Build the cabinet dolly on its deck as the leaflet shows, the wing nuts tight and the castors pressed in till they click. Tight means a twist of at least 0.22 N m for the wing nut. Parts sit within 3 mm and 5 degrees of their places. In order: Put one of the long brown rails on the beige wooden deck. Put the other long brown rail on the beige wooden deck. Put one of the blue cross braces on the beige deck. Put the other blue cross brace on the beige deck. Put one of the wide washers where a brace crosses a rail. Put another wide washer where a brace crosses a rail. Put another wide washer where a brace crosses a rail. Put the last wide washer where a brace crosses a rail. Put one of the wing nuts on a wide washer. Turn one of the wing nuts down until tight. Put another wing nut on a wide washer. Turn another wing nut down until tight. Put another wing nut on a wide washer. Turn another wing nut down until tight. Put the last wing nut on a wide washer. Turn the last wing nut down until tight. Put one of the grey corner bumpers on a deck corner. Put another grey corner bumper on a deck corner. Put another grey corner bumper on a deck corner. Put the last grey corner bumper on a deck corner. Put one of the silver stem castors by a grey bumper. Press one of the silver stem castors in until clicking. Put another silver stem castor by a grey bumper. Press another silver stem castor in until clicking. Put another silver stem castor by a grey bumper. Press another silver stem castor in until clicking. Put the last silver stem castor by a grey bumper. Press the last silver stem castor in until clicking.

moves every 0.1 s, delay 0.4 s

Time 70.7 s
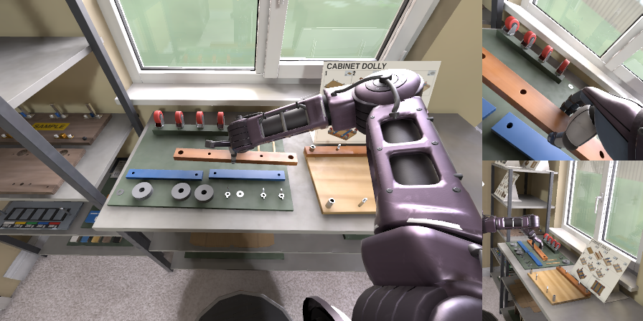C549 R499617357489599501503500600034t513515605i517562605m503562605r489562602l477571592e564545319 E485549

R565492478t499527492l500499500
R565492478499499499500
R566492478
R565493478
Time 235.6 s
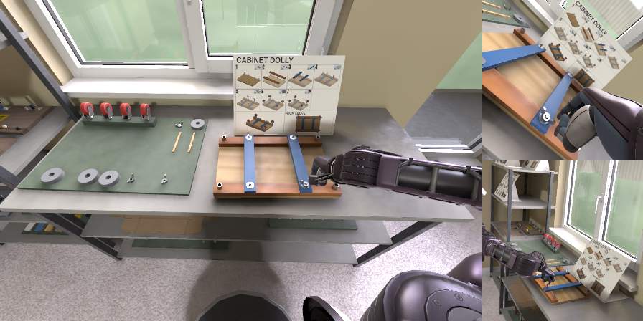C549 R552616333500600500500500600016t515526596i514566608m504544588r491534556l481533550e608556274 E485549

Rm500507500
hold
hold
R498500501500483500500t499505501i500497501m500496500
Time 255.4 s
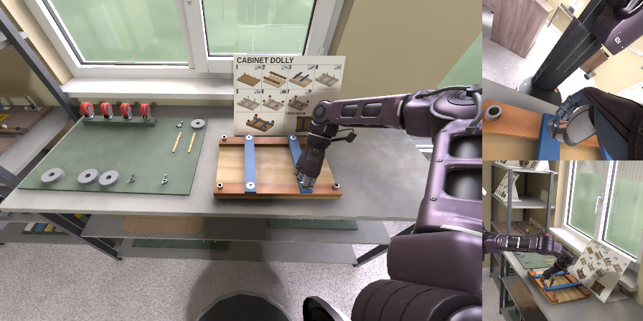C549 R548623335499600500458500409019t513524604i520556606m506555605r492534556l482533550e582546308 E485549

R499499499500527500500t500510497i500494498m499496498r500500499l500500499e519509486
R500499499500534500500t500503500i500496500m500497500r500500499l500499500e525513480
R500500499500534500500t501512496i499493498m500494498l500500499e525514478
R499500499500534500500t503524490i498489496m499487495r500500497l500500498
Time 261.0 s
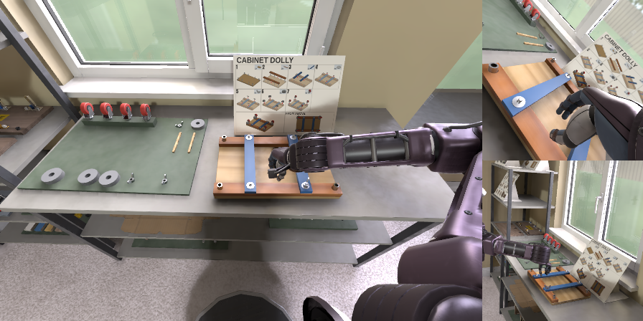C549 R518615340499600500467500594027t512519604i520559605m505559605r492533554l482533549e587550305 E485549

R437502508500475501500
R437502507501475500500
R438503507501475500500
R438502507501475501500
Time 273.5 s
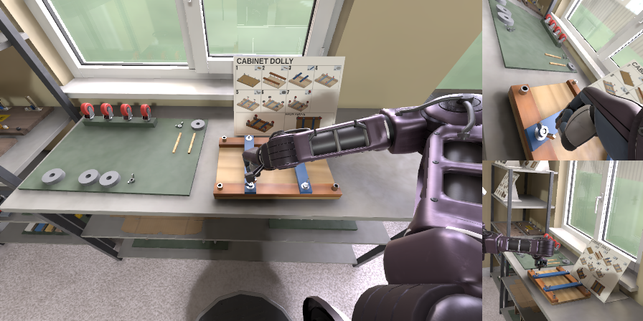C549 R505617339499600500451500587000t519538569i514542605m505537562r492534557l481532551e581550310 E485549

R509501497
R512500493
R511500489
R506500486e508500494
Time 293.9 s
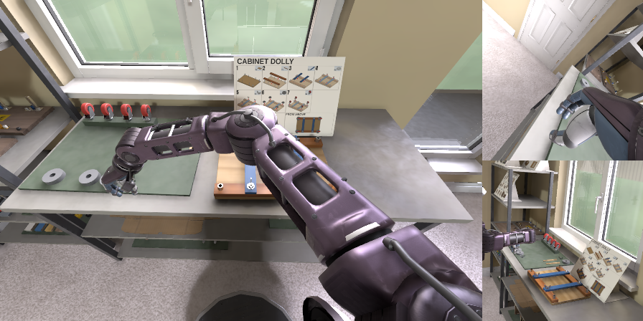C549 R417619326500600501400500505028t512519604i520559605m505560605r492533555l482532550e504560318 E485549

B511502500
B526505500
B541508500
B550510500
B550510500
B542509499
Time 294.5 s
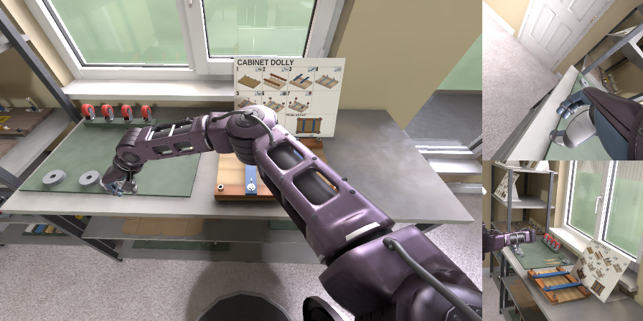C549 R417619326500600501400500505028t512519604i520559605m505560605r492533555l482532550e504560319 E485549

B528506499
B512503500
hold
hold
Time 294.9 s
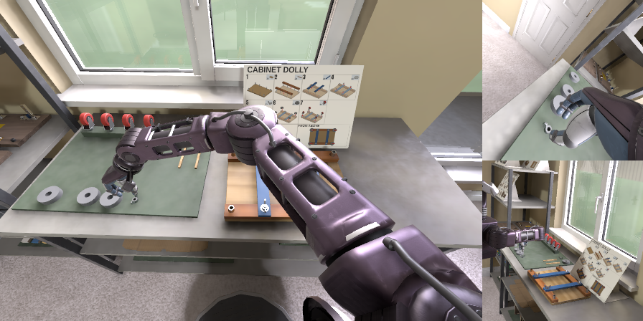C549 R417620325501600500400500505028t512519604i520559605m505560605r492533555l482532550e505559316 E485549

hold
hold
hold
hold
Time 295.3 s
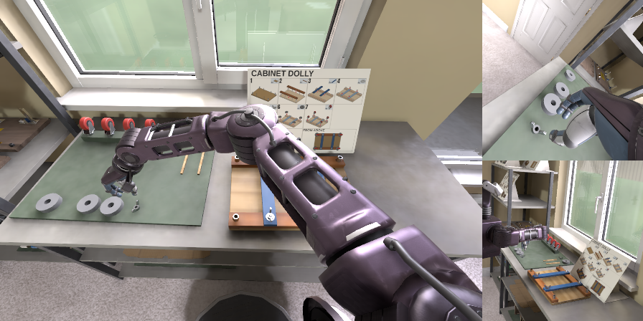C549 R417619325500600501400500505028t512519604i520559605m505560605r492533555l482532550e504559318 E485549

hold
hold
hold
hold
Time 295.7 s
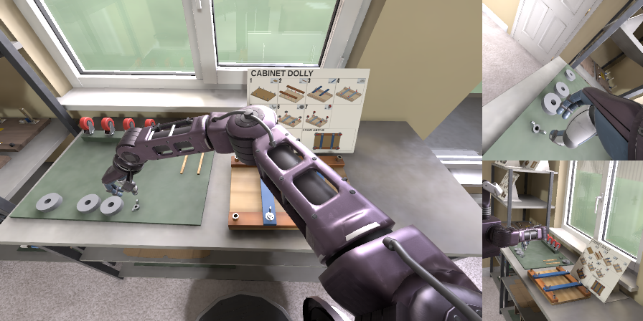C549 R417620325500600501400500505028t512519604i520559605m505560605r492533555l482532550e505560317 E485549

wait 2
R501512494e502514499
R502525490e503526498
R502531491499499500500e504534495
R501529495e501530494
R501523498e501523494
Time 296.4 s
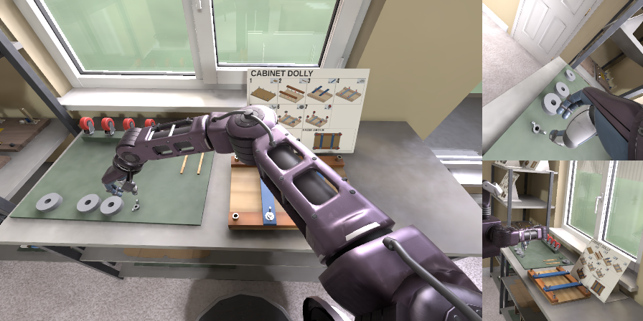C549 R417621325500600501400500505028t512519604i520559605m505560605r492533555l482532550e505562318 E485549

R500516498e500517495
R500508499
hold
hold
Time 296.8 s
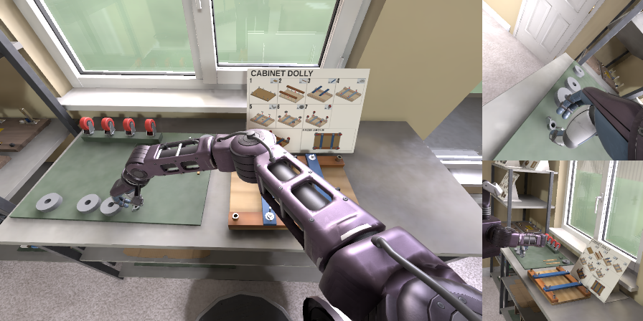C549 R418633323500600500400500504028t512519604i520559605m505560605r492533555l482532550e505573315 E485549

Rt500506500i500495500m500495500
hold
Ri500495500m500495500
R500500499t500504500i500494500m500495500
Rt500504500i500495500m500495500
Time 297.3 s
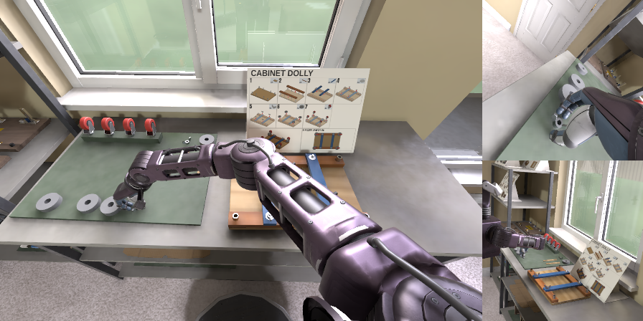C549 R418635323500600500400500504027t512519604i520559605m505560605r492533555l482532550e505576315 E485549

Rt500504500i500494500m500495500
Rt500505500i500494500m500495500
Rt500501500i500497500m500499500
Rt501508497i499497498m500497498
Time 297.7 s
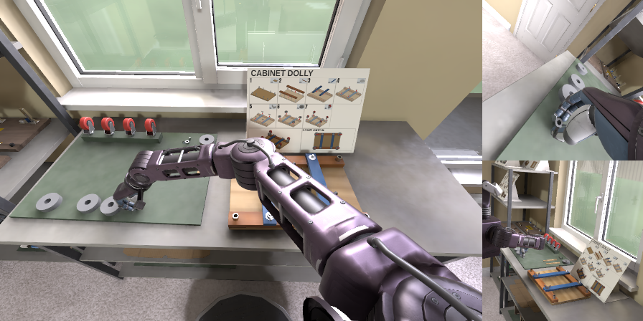C549 R418635323500600500400500504014t512526605i520552606m505553605r492533555l482532550e505576315 E485549

Rt502515494i498494497m500494496r500500498l500500498
Rt502520492i498492496m500491495l501500498
Rt502517494r500500497
Rl501500498
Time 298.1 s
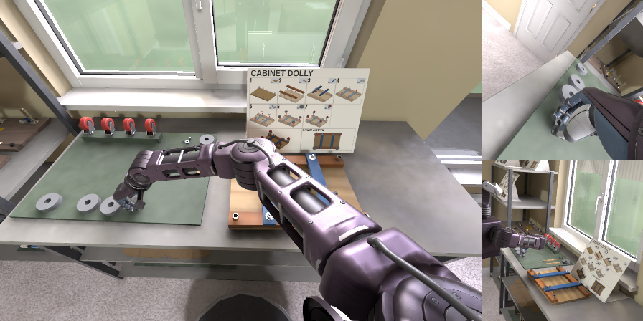C549 R418635323500600500400500504011t512526605i521549606m505550606r492533555l482532550e505576315 E485549

Rr500500498
Rr500500498l500500498
R500497499
R501487500500501500500r500500498l500500498e505499502
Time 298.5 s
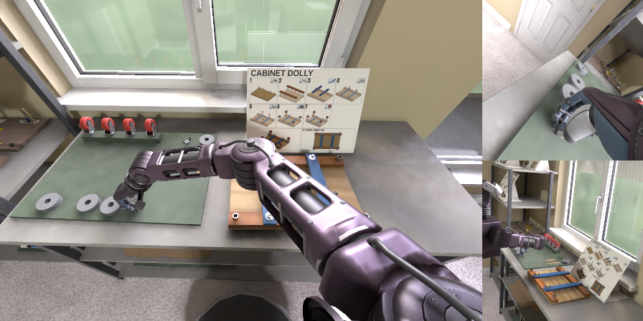C549 R418635323500600500400500504007t513529604i521548605m506550605r492533553l483532548e505576315 E485549

R506476501501503500500e511495506
R521476505501508500500r500500498l500501498
R537482510500515500500
R552489515500521500500
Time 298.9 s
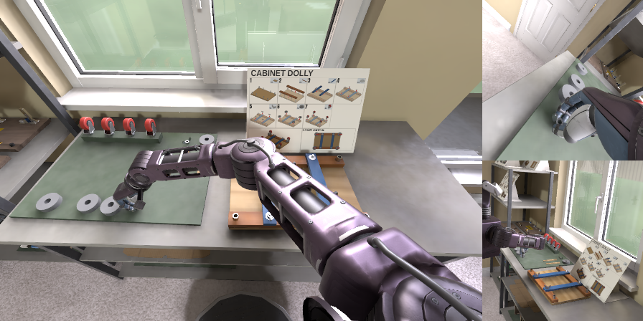C549 R418633323500600500400500505007t513529604i521548605m506550605r492533551l482532546e506575315 E485549

R560491518500525500500r500501499l500501499
R564493518500526500500
R565493518499526500500
R565494518499526500500e556498497
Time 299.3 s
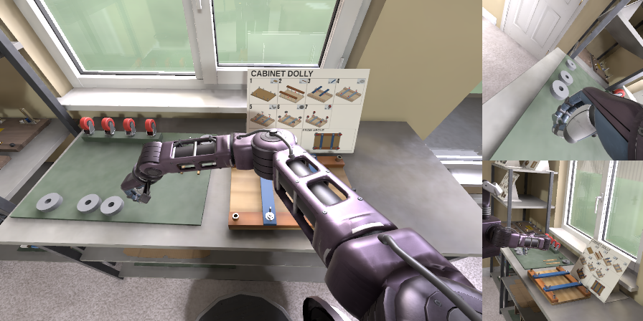C549 R432626327500600501403500524007t513529604i521548605m506550605r492533549l482533544e521573320 E485549

R565494518500527499500r499501499l500501499e554495494
R566494518500527499500e550489492
R565494518500526499500e550490488
R564494518500526499500e546492485
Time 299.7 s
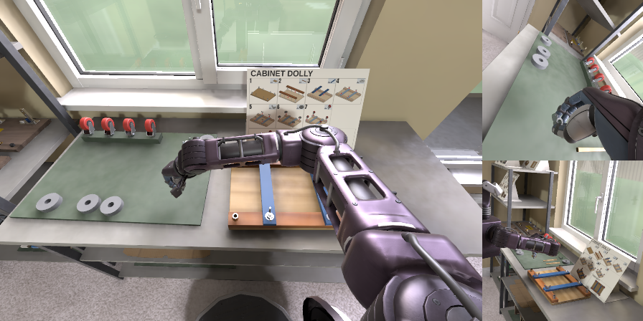C549 R458623334499600500418499557007t513529604i521548605m506550605r492534548l482534543e545573321 E485549

R564494518499527499500r500501500e544493482
R564494518499527499500e542492480
R565494519500526499500e537491479
R565495519500526499500e534491478
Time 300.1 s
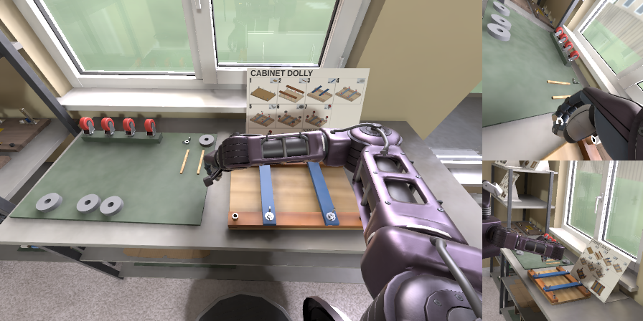C549 R485620342499600501445499584007t513529604i521548605m506550605r491535547l482535542e566569316 E485549

R565495519500526499500e532491477
R565496518500527499500e527492478
R564496518500527499500e524492479
R563496518500526500500
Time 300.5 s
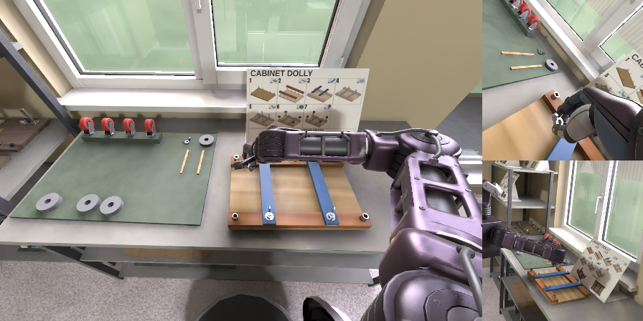C549 R512617350500600500480500598007t513529604i521548605m506550605r491536547l482535542e582566308 E485549

R563496518500526500500
R558497516500524499500
R550497514500520499500
R536498511500515499500
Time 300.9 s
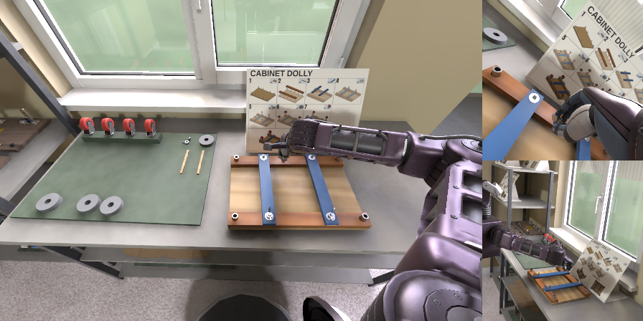C549 R539616358500600500518500598007t513529604i521548605m506550605r491536547l482535542e592563299 E485549

R525498507500511499500
R512499503
hold
hold
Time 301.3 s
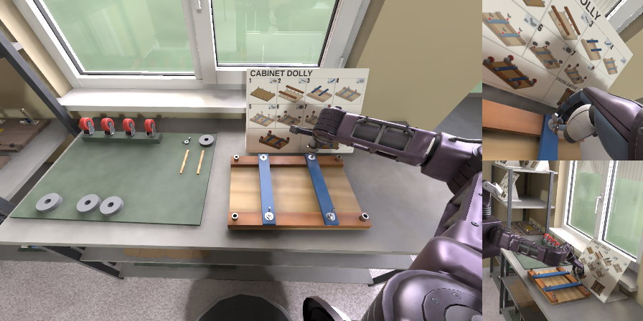C549 R560615364500600500546501589007t513529604i521548605m506550605r491536547l482535542e596561294 E485549

hold
hold
hold
hold
hold
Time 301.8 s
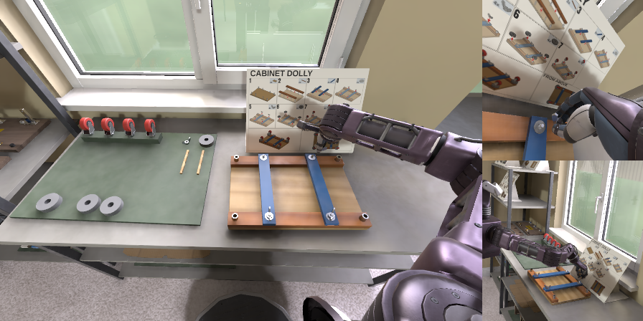C549 R564615365500600500550500587007t513529604i521548605m506550605r491536547l482535542e597561294 E485549

hold
R498499500
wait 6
R494505499501501500500
R489511500
R490514500
R495512500
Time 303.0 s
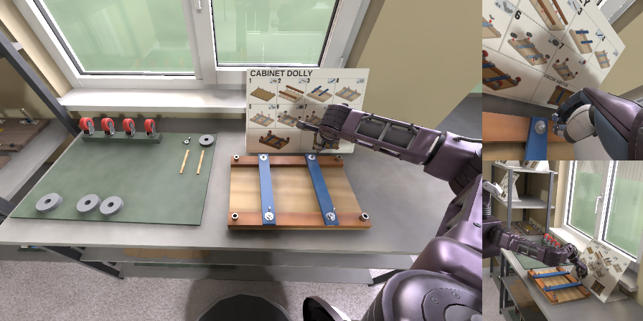C549 R563615365500600500550500587007t513529604i521548605m506550605r491536547l482535542e596561294 E485549

R498507499
hold
hold
hold
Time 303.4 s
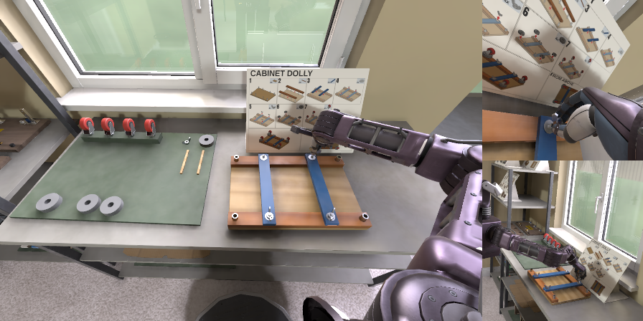C549 R560620365500600500551500586007t513529604i521548605m506550605r491536547l482535542e595564296 E485549

R499500500
R499502500500500501500
R499504500
R500504500500499500500
R499504500
R499504499500500500500
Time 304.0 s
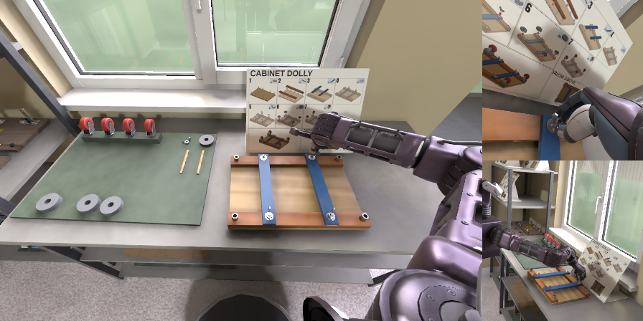C549 R560621365500600500551500586007t513529604i521548605m506550605r491536547l482535542e594564296 E485549

R499505499
R499504500i498494498
R498502500
R499499499
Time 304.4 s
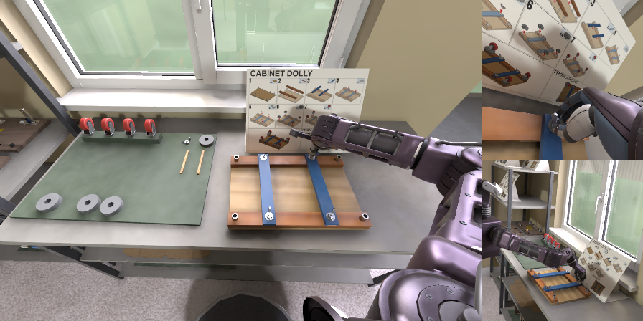C549 R560623366500600500550500587007t513529604i521548605m506550605r491536547l482535542e594565296 E485549

hold
hold
hold
hold
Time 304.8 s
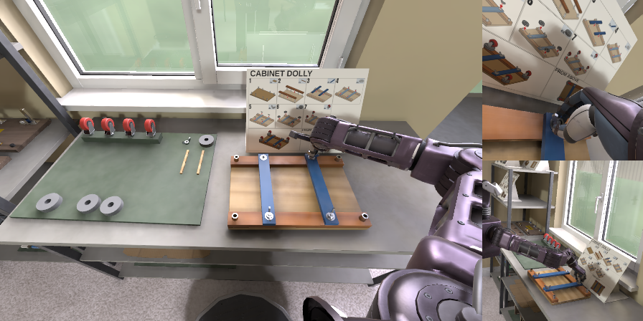C549 R560624366500600500551500586008t513529604i520548605m506550605r491536547l482535542e594565296 E485549

hold
R498500500t501512496i499495498m499493497
Rt500503499i500499499m500498499
Rt500499500i500501500m500501500
Rt500497500i500504500m501504500
Rt501496500i500504500m500504500
hold
Ri500503500m500501500
Rt500499500r500499504l500499501
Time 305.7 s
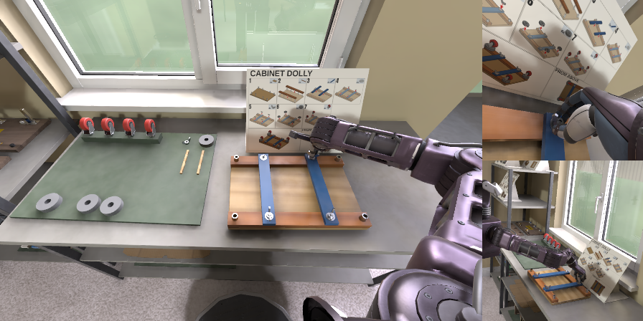C549 R560624365499600500550500586010t512527604i520549605m505552605r491536547l482535542e594565296 E485549

R500497500t500498500i500504500m500501500r500499503l500498504
R502489501r500499506
R504483502r500499504l501499505
R507483505500500499500m500501500r500499504
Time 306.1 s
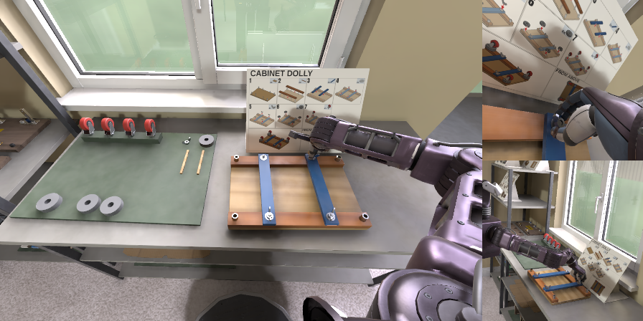C549 R560624365499600500550500586017t513524604i520553605m505555605r491536547l482535542e594565296 E485549

R509487507r500500502l501500503
R506493505r500500502
hold
Rl500500501
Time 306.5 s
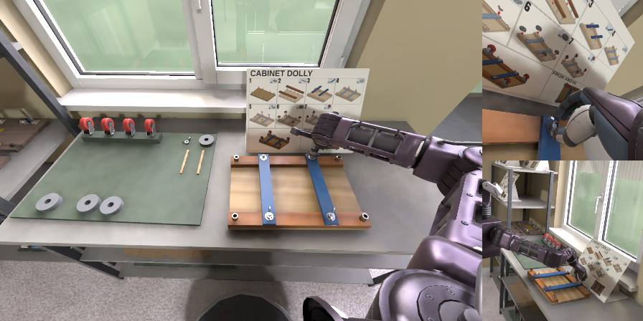C549 R561619366499600500550500586021t513523604i520557605m505556605r492534553l482533547e595563296 E485549

hold
Ri500501501
Rt514506500i500510501m500506502r500500501
Rt535522492i501530498m500525504r500499514l500498505
